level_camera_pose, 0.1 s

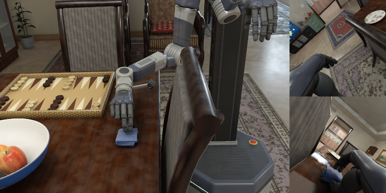R -80 540 800, 2 76 -66, 1 -66 -76, 30, tips 15 25 124, 24 69 126, 6 70 125, -10 41 63, -21 40 58. L 318 260 886, 0 100 0, 4 0 100, 96, tips 15 12 123, 21 -106 124, 4 -106 125, -13 -107 122, -28 -104 102. Camera 1316, -2 47 88, 100 5 0
R480635450502576434501434424030t500500500i500500500m500500500r500500500l500500500 L580565472500600500504500600096t500500500i500500500m500500500r500500500l500500500

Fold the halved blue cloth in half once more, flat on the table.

R480635450502576435502435424031t500499500m500501500r500500502
